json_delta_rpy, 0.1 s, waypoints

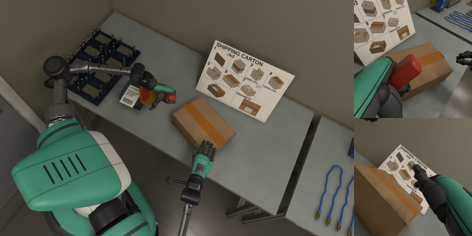R 493 -94 977, 51 34 -79, 65 45 62, 0, tips 55 104 75, 21 110 122, 4 111 125, -13 109 121, -32 101 104. L 480 135 1061, -19 -64 -75, -98 13 14, 47, tips -27 23 104, 20 -39 64, 5 -39 64, -11 -34 62, -21 -38 63. Base. Camera 133 -267 2122, 30 30 -91, 82 -57 8

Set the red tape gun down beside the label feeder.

{"right": {"position": {"x": -0.2, "y": 0.2, "z": 0.9}, "rotation": {"roll": -0.1, "pitch": 0.1, "yaw": 0.5}, "thumb": {"thumb_x": 0.8, "thumb_y": -0.4, "thumb_z": -0.1}, "index": {"index_x": 0.5, "index_y": 0.5, "index_z": -0.1}, "middle": {"middle_x": 0.1, "middle_y": 0.1, "middle_z": -0.1}, "ring": {"ring_x": -0.1, "ring_y": 0.1, "ring_z": 0.0}, "little": {"little_x": -1.1, "little_y": 3.2, "little_z": -2.2}}, "left": {"position": {"x": -0.9, "y": 0.7, "z": 0.7}, "rotation": {"roll": 1.3, "pitch": 0.1, "yaw": 0.0}, "grip": 0.51, "thumb": {"thumb_x": -0.5, "thumb_y": 2.7, "thumb_z": -1.8}, "index": {"index_x": 0.1, "index_y": -1.3, "index_z": -4.5}, "middle": {"middle_x": -0.1, "middle_y": -1.6, "middle_z": -4.1}, "ring": {"ring_x": -0.4, "ring_y": -0.5, "ring_z": -1.6}, "little": {"little_x": 1.3, "little_y": -0.5, "little_z": -2.2}}, "base": {"forward": -0.2, "left": -0.7, "turn_left": 0.0}}
